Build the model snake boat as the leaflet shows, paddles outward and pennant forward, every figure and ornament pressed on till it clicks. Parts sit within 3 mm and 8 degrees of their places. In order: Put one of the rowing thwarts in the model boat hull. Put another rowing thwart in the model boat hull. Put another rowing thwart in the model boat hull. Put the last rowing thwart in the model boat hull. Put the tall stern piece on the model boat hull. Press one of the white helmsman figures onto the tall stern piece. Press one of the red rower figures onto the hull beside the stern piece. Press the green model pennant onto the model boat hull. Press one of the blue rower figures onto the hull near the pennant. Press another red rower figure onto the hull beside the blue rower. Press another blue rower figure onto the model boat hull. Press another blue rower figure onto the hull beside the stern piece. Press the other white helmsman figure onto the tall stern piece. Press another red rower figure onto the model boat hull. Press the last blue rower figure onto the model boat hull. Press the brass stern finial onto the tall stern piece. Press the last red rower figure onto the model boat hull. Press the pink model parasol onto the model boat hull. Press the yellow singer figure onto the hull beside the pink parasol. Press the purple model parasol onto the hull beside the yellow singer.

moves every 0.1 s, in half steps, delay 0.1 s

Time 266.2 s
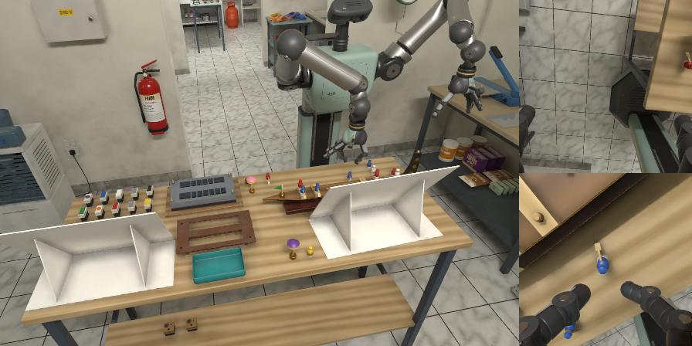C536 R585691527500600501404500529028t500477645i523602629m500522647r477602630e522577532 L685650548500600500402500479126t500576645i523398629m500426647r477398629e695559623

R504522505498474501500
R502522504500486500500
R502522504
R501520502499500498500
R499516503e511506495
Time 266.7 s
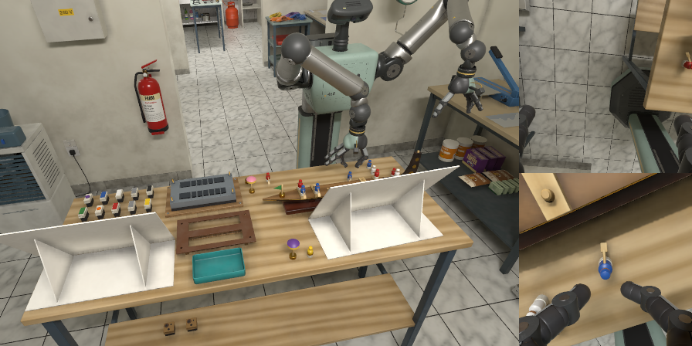C536 R587697528500600500401500513028t500477645i523602629m500522647r477602630e526580530 L685650548500600500402500479126t500576645i523398629m500426647r477398629e695559623

R499510503
R498506501
hold
hold
hold
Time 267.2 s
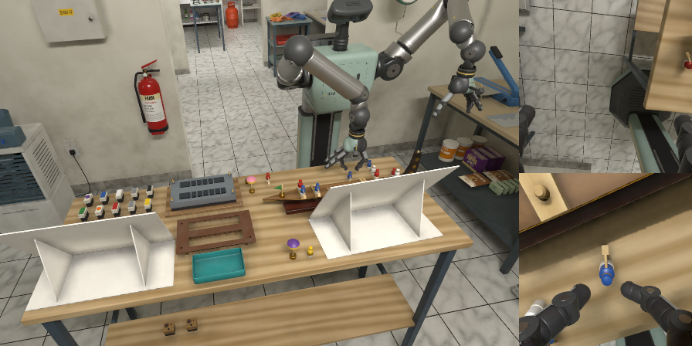C536 R587699528500600500401500513028t500477645i523602629m500522647r477602630e527581530 L685650548500600500402500479126t500576645i523398629m500426647r477398629e695559623

hold
hold
R496498502
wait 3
R496502502
R494508502499498503500
R495520504
R497530503500500500500
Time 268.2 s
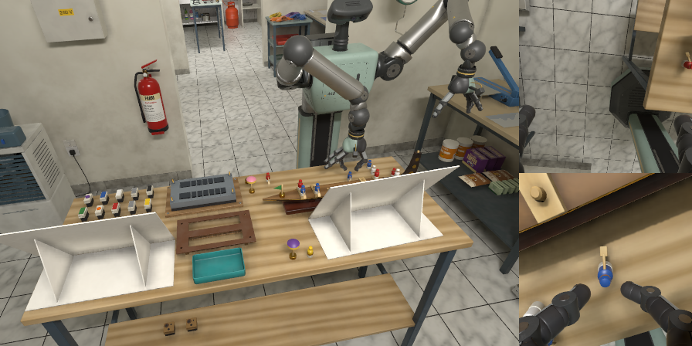C536 R586701528499600500401499512028t500477645i523602629m500522647r477602630e528582529 L685650548500600500402500479126t500576645i523398629m500426647r477398629e695559623

R498530501
R498526501
R498520501
R497516503
R497510503
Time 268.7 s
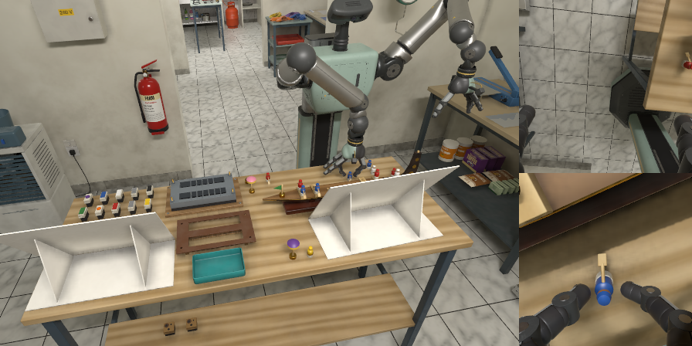C536 R586708528499600500401500513028t500477645i523602629m500522647r477602630e530587526 L685650548500600500402500479126t500576645i523398629m500426647r477398629e695559623

R498508501
R498504501
R498502501
hold
hold
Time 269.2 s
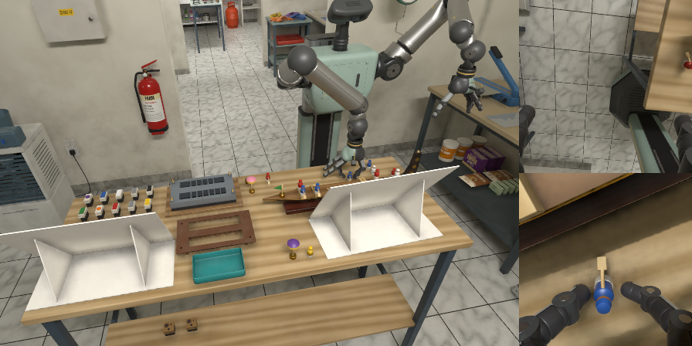C536 R586710528500600500401500513028t500477645i523602629m500522647r477602630e530588526 L685650548500600500402500479126t500576645i523398629m500426647r477398629e695559623

hold
Rt500504500m500495500
Rt500505500m500494500
Rt500505500m500494500
Rt500505500m500494500
Rt500505500m500494500
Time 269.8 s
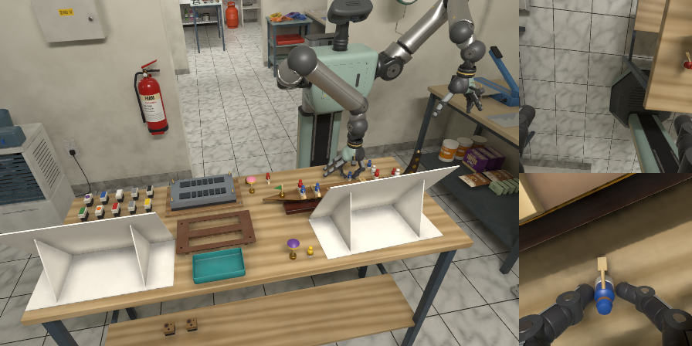C536 R586710528500600500401500513017t500481645i523602629m500516647r477602630e530588526 L685650548500600500402500479126t500576645i523398629m500426647r477398629e695559623

Rt500505500m500494500
Rt500504498m500492497
Rt500511495i500497502m500482491r500496504
Rt500517492i500494505m500473485r500494505
Rt500519491i500494505m500472484
Rt500519491i500494505m500472485r500494505
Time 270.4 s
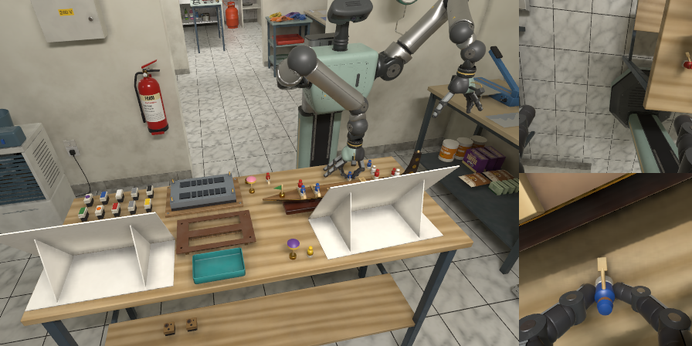C536 R586710528500600500401500513012t500483645i523599632m500513647r477598633e530588526 L685650548500600500402500479126t500576645i523398629m500426647r477398629e695559623

Ri500494505r500493505
Ri500493505
Ri500493505r500493505
Rr500493504
Ri500496503
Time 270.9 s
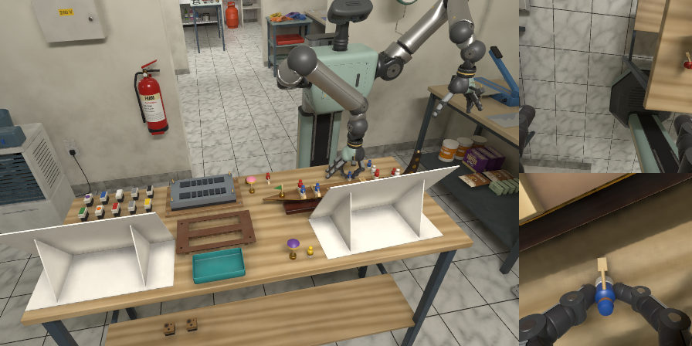C536 R586710528500600500401500513011t500484644i523590639m500513647r477590639e530588526 L685650548500600500402500479126t500576645i523398629m500426647r477398629e695559623

hold
R497496503i500499500r500496502
R497490503i500501499r500496502
R498480501
R498468501r500496502
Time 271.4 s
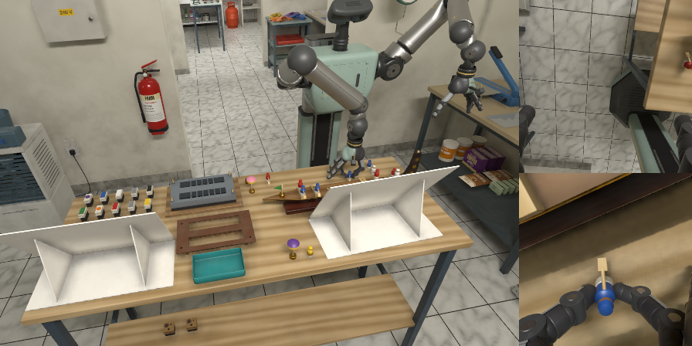C536 R586709528500600500401500513011t500484644i523585643m500513647r477582643e529586526 L685650548500600500402500479126t500576645i523398629m500426647r477398629e695559623

R498456501
R499444503e486464523
R500436500500498500500e485460528
R501436497500496500500e487462525
R507438486501494502500
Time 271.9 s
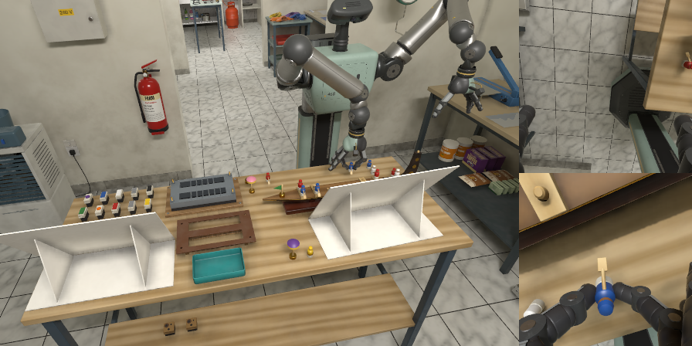C536 R586695528500600500401500512011t500484644i523584643m500513647r477579645e525577532 L685650548500600500402500479126t500576645i523398629m500426647r477398629e695559623

R517442473501490502500
R524448464501486502500
R527458461499486503500
R531466459498486501500
R533472454500486500500
